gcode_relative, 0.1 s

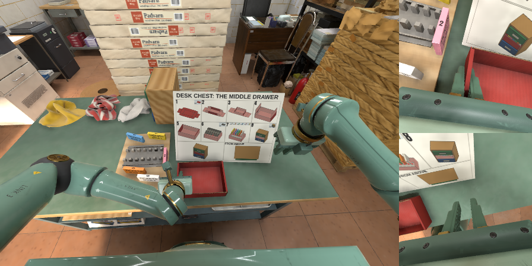R 394 -290 166, 17 1 -98, -2 -100 -1, 20. L 385 73 24, 73 1 -69, 2 -100 0, 6. Base. Head -2 50. Camera 130 -2 589, 64 -2 -77, -3 -100 0

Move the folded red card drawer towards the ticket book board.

T2 G91 G1 X0.0 Y-0.7 Z-0.6 A0.0 B0.0 C0.0 S6.8
